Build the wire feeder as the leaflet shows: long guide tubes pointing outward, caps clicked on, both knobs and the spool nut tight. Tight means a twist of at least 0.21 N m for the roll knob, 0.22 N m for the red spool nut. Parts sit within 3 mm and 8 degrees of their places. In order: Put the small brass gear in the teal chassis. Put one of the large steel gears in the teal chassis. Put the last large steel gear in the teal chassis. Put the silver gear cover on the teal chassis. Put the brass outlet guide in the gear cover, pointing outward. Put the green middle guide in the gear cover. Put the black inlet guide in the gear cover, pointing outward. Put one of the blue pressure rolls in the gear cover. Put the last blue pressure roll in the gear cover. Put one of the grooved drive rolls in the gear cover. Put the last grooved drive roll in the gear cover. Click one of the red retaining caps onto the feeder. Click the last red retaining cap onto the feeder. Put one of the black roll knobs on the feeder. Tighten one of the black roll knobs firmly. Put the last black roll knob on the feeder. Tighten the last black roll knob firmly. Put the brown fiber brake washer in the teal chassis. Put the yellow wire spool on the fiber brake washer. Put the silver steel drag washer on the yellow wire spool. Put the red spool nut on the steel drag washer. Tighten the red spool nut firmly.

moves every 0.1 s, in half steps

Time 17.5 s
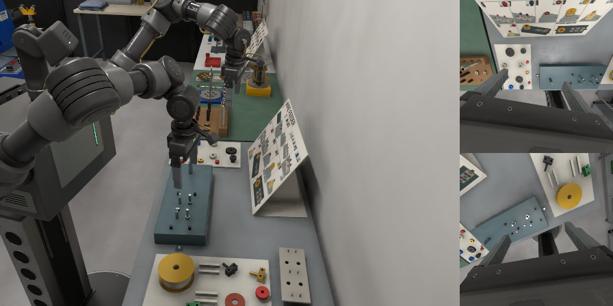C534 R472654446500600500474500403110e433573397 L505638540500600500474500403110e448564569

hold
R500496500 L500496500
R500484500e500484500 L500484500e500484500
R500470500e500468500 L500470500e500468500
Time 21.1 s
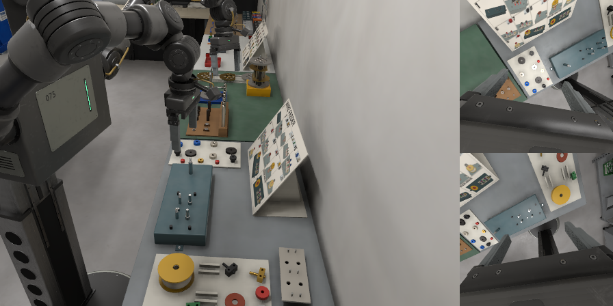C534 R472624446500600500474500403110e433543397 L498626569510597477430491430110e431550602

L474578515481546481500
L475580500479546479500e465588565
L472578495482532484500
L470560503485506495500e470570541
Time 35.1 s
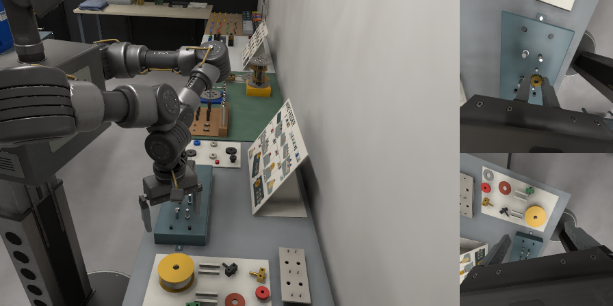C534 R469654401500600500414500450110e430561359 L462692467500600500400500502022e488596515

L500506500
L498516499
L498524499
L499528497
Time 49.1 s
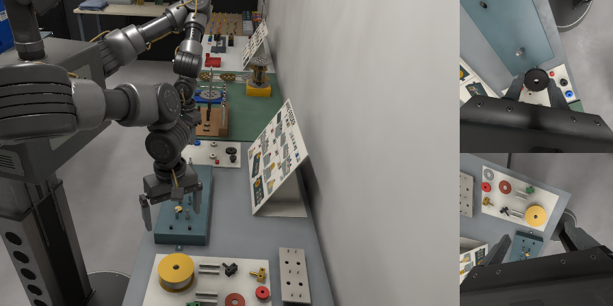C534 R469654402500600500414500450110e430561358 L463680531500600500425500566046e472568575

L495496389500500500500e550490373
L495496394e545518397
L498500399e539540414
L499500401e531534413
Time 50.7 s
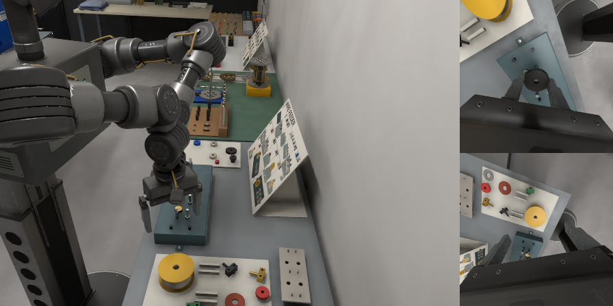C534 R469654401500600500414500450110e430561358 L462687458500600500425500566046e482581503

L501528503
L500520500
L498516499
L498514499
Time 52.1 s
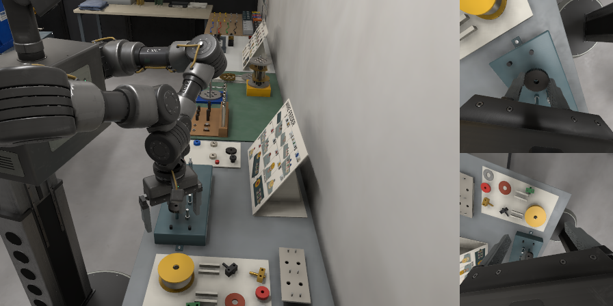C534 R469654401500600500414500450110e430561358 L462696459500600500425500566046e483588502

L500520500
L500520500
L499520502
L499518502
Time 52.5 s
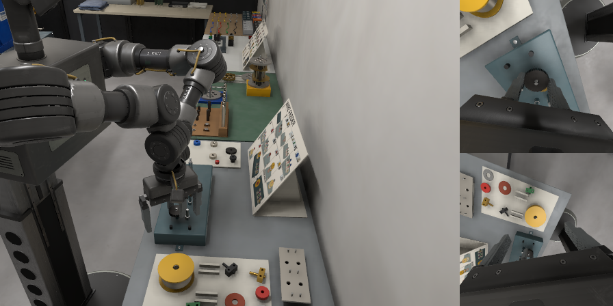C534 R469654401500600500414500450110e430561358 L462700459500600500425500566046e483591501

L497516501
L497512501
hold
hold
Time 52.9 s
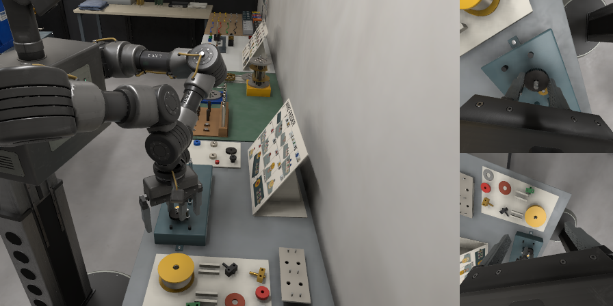C534 R469654401500600500414500450110e430561358 L462703459500600500425500566046e484594500

hold
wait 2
L499502502
L500504500500498500500
L500506500
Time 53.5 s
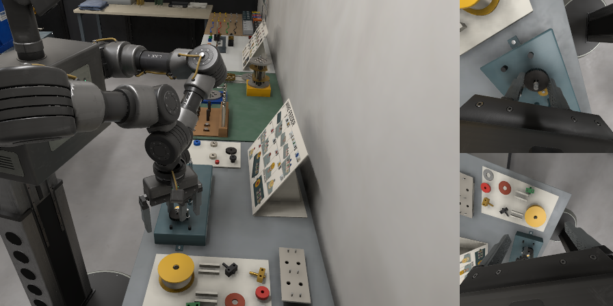C534 R469654401500600500414500450110e430561358 L462704459500600500424500565046e484595500

L500506500
L500508500
L498508499
L497506501
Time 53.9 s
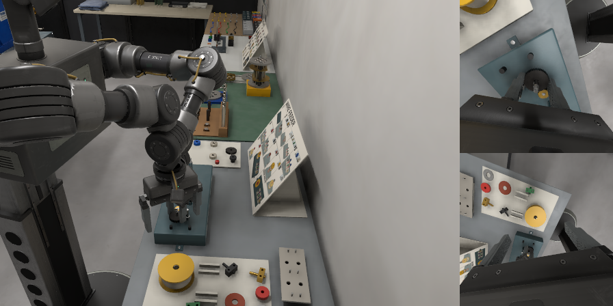C534 R469654401500600500414500450110e430561358 L462706459500600500424500565046e484596500

L499504502
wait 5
L498500499500500500514
L498500499500500500513
hold
L499498502
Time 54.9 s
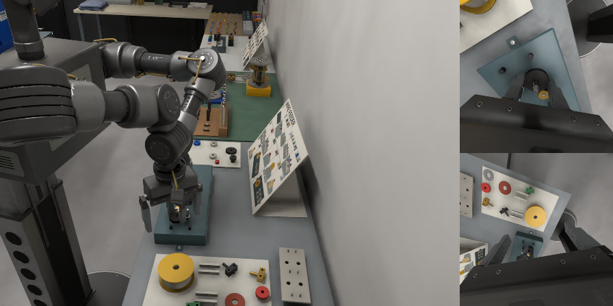C534 R469654401500600500414500450110e430561358 L462706459500600500424500565046e484597500

hold
hold
hold
hold
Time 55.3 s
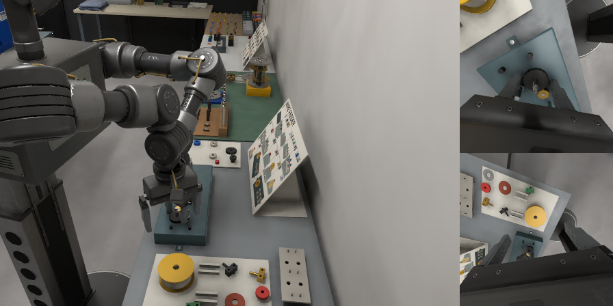C534 R469654401500600500414500450110e430561358 L462706459500600500424500565059e484597500

hold
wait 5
L498490499
L498478499
L500464500e496466501
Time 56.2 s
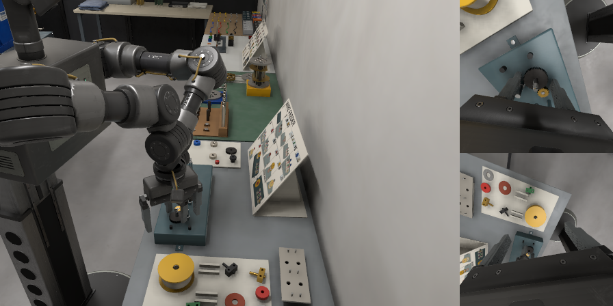C534 R469654401500600500414500450110e430561358 L462704459500600500424500565059e484595500

L500454500
L501438498
L501424503500498500500
L509418519502494501500
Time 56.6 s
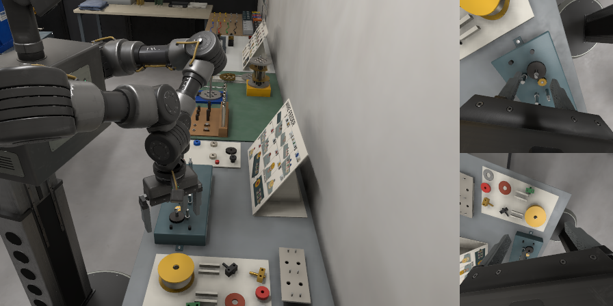C534 R469654401500600500414500450110e430561358 L462691459501600500424501565059e483584503

L515424540502486501504e495432555
L526446565499478502500
L532470585499472502500
L535490595500470500500e512488596
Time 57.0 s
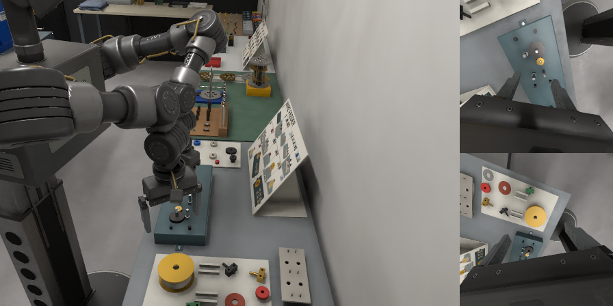C534 R469654401500600500414500450110e430561358 L467679471500600500415500553063e483574519

L537500597500468500500
L536502593502468501500
L533502594502468501500
L535500595500468500500
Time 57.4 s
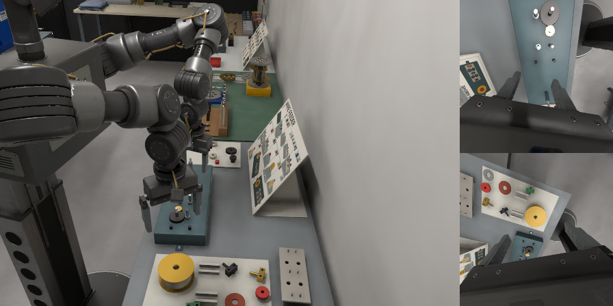C534 R469654401500600500414500450110e430561358 L474679489500600500406500534063e484574541

L535500597500468500503e485522615
L535500597500468500500
L533500594500468500500e475534607
L536500593503468499500
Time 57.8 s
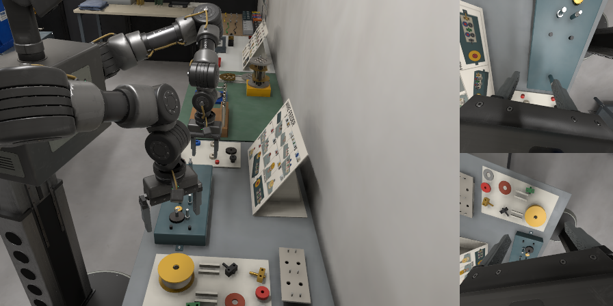C534 R469654401500600500414500450110e430561358 L481679510500600499401500511066e480579565

L535500595502468501500
L535500595500468500500
L533500594501470498500
L535500595503468499500
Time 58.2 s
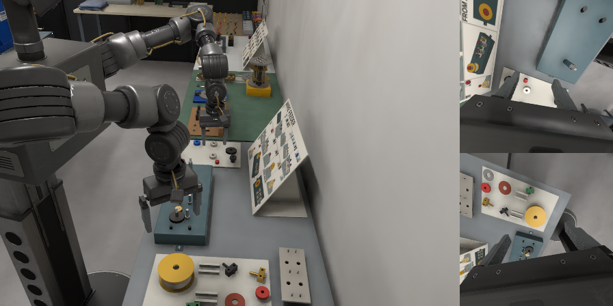C534 R469654401500600500414500450110e430561358 L490679532500600499401500485066e472583584

L537500595502468501503
L538500594500468500500e458510554
L535500595500468500500
L535498595501468498496
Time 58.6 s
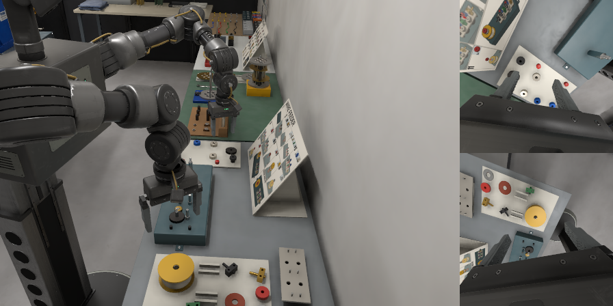C534 R469654401500600500414500450110e430561358 L498679552499600499408499462069e463586596

L535500597503468499497
L534512592502470501500
L531530583500472500500
L523560560501480498500
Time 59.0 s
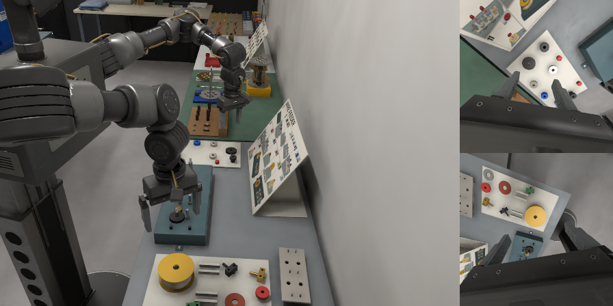C534 R469654401500600500414500450110e430561358 L505682572499600499419499442066e458590602

L515582534503488499500e508554502
L506592514
L501590504e512556495
L501574498
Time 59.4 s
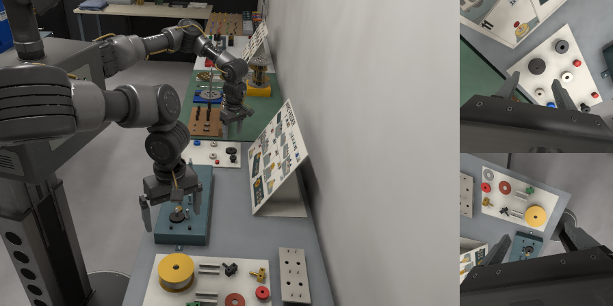C534 R469654401500600500414500450110e430561358 L507700577499600500422500438066e460601601

L499560497
L499544496
L499536497
L501530498
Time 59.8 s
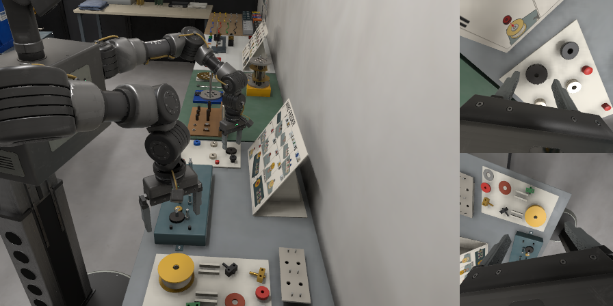C534 R469654401500600500414500450110e430561358 L507711577500600500422500438066e462607600

L501526498
L500520500
L498514499
L498510499
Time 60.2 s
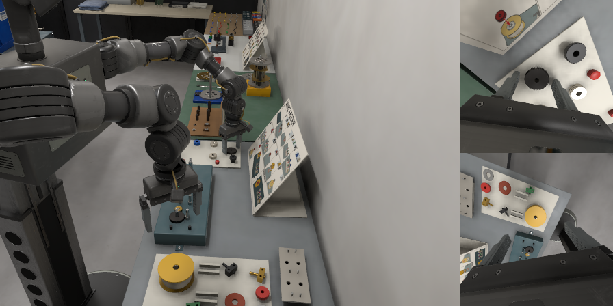C534 R469654401500600500414500450110e430561358 L507715577500600500422500438066e463610598

L498508499
L501506498
hold
hold
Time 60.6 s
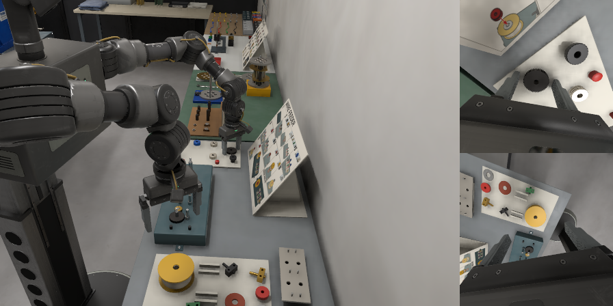C534 R469654401500600500414500450110e430561358 L507717576500600500422500438066e463610598

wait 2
L499498502500500500496
hold
L500500500500500500496
hold
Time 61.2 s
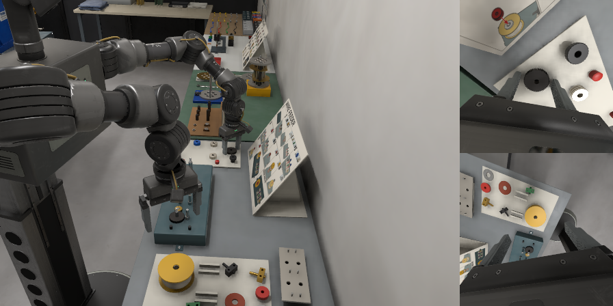C534 R469654401500600500414500450110e430561358 L507717577500600500422500438062e463610598

L500500500500500500496
hold
L498500499500500500496
L498500499500500500496
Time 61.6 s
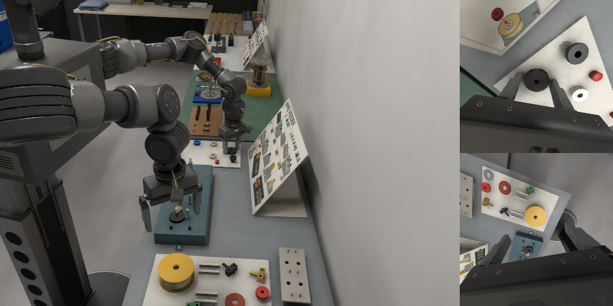C534 R469654401500600500414500450110e430561358 L507717577500600500422500438057e463610598

hold
L500498500500500500496
hold
L501500498500500500496
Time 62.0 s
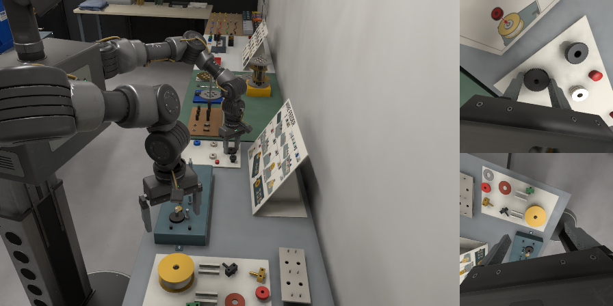C534 R469654401500600500414500450110e430561358 L507717577500600500422500438050e463610598

hold
L500500500500500500496
hold
L500500500500500500496
L500500500500500500505
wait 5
L500488500
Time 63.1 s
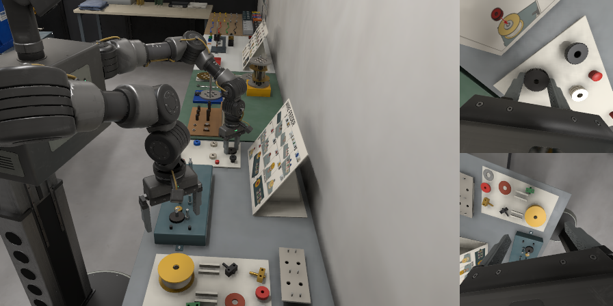C534 R469654401500600500414500450110e430561358 L507717577500600500422500438047e463610598

L500476500
L500462500
L499450497
L499432497
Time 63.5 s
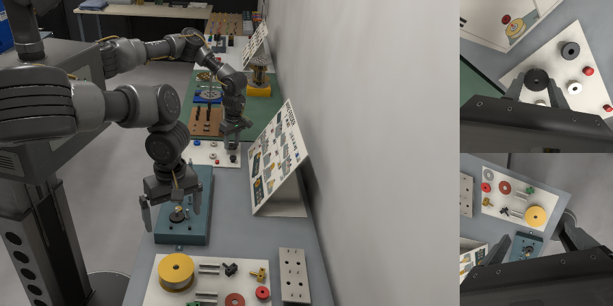C534 R469654401500600500414500450110e430561358 L507710577500600500422500438047e461607600

L499418497
L499406497e483456516
L497398495
L489406476500498500500
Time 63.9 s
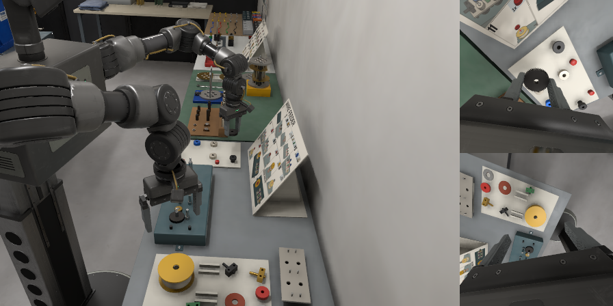C534 R469654401500600500414500450110e430561358 L507691576500600500422500438047e458599604

L478420451
L468450427e510462487
L462480413
L461494404499498502500
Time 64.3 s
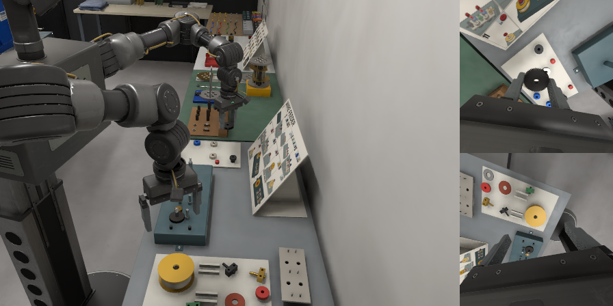C534 R469654401500600500414500450110e430561358 L501679562501600500422501437047e459592602

L459500403e534488465
L457500403
L456500405500498500500
L457500403
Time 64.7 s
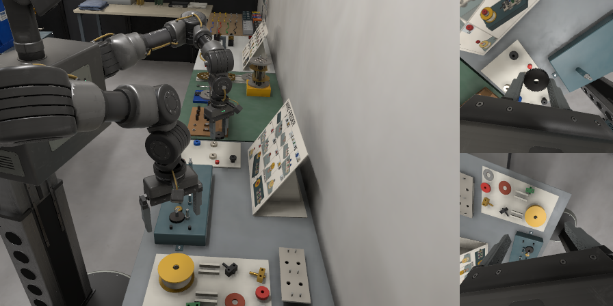C534 R469654401500600500414500450110e430561358 L492679542500600501423501436047e467590593

L457500403e547488435
L456500405497498501500
L457498403
L458498405499498502500
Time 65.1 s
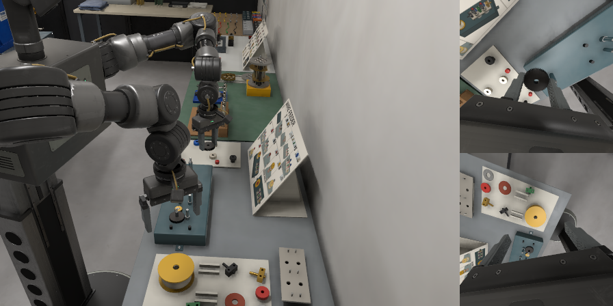C534 R469654401500600500414500450110e430561358 L483679522501600500424500435047e477588578

L458500405e543488402
L459498403
L458498405500498500500
L456498405
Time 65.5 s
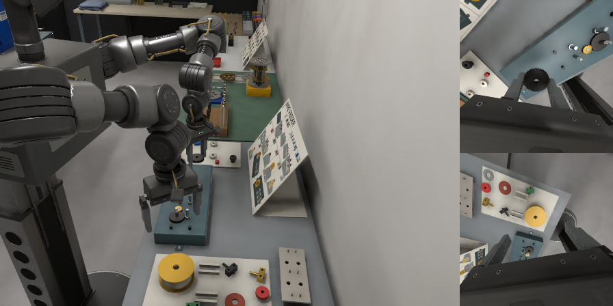C534 R469654401500600500414500450110e430561358 L474679501500600501425501434047e485586555

L457500409
L461502417e512498401
L467506425498498499500
L473518439
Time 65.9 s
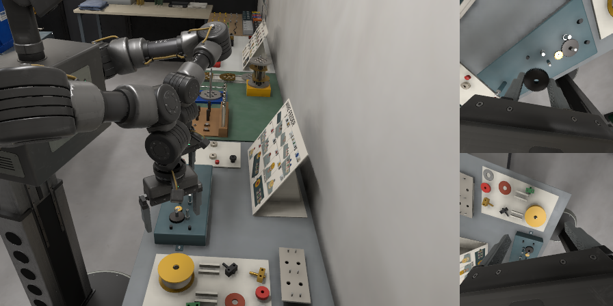C534 R469654401500600500414500450110e430561358 L465680483500600500426501433047e488586533

L479530454
L489538474
L495540490
L498534499
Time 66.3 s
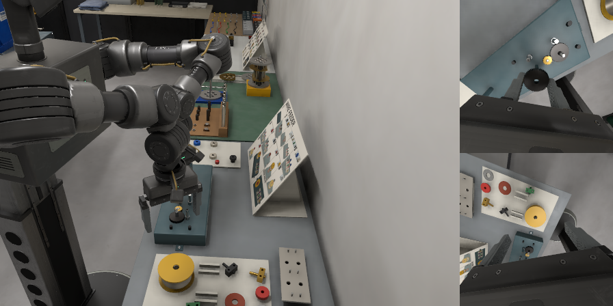C534 R469654401500600500414500450110e430561358 L462687476500600500426500433047e489593524

L497528501
L500522500e501514496
L501518498
L501514498
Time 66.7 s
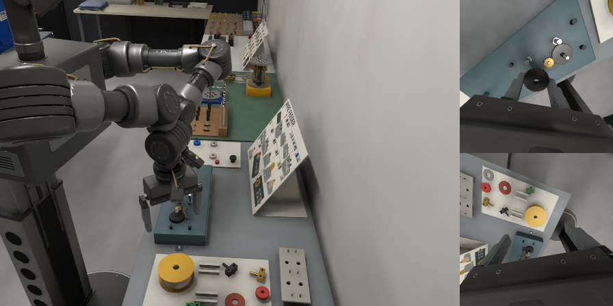C534 R469654401500600500414500450110e430561358 L462693476500600500426500433047e489597523

L500512500
L499506502
hold
hold
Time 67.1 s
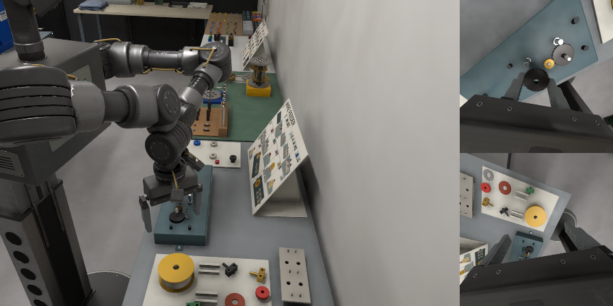C534 R469654401500600500414500450110e430561358 L462695477500600500426500433047e489599523

hold
hold
L500502500
L500508500
L500512500
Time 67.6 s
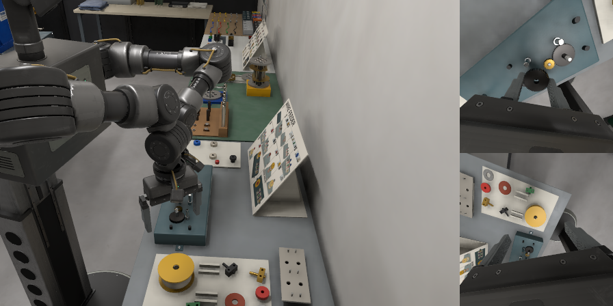C534 R469654401500600500414500450110e430561358 L462696476500600500426500433047e489599523

L500516500
L499520502
L499522502
L500520500
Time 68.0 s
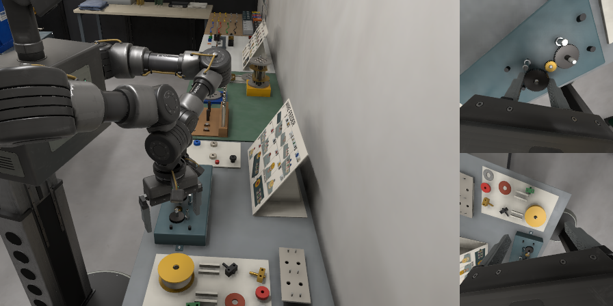C534 R469654401500600500414500450110e430561358 L462700477500600500426500433047e489603523

L500518500
L500516500
L500514500
L500510500
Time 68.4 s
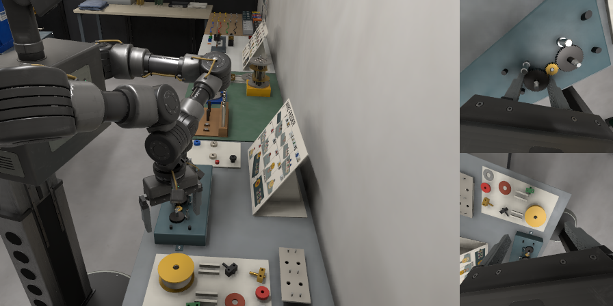C534 R469654401500600500414500450110e430561358 L462704477500600500426500433047e489606523

L500508500
hold
hold
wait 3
L500500500
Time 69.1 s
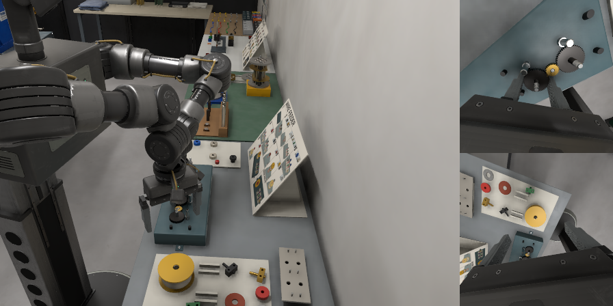C534 R469654401500600500414500450110e430561358 L462704477500600500426500433047e489607523

L500504500
L500506500
L500506500
L500506500
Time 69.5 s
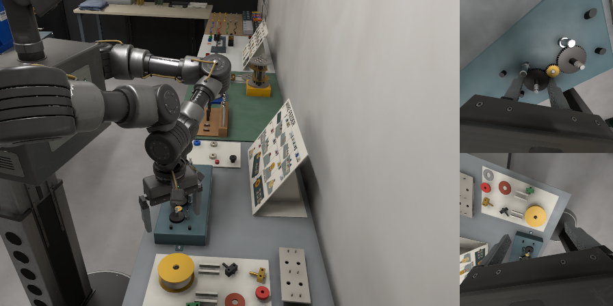C534 R469654401500600500414500450110e430561358 L462706477500600500426500433047e489609523

L500504500
L500502500
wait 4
L500500500500500500514
L500500500500500500512
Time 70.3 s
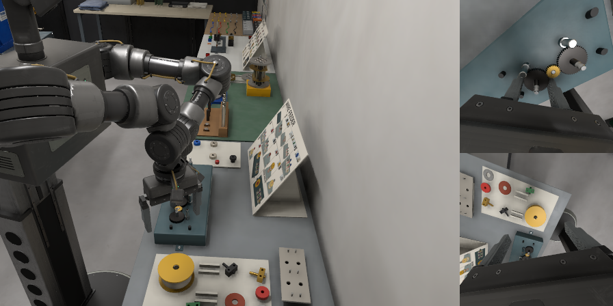C534 R469654401500600500414500450110e430561358 L462706477500600500426500433047e489609523

hold
hold
hold
hold
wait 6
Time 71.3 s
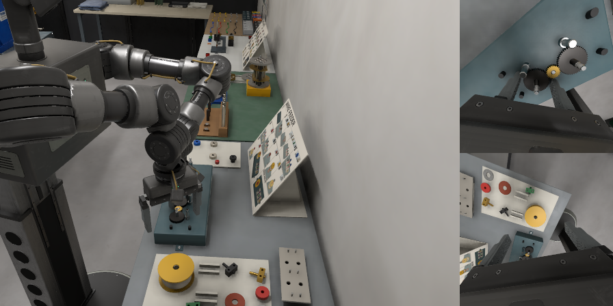C534 R469654401500600500414500450110e430561358 L462706477500600500426500433059e489609523

L500488500
L500476500
L500462500e502464501
L498452499
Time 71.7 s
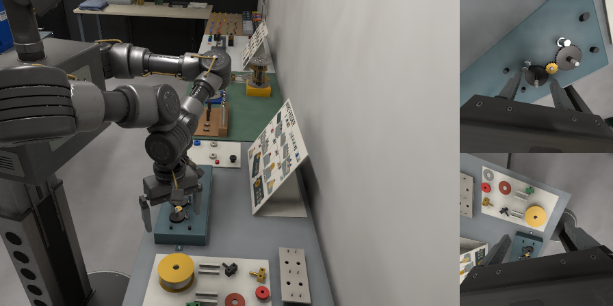C534 R469654401500600500414500450110e430561358 L462700477500600500426500433059e489605523

L499438497
L500424500
L502412513500502500500
L503412530499508502503e489420541
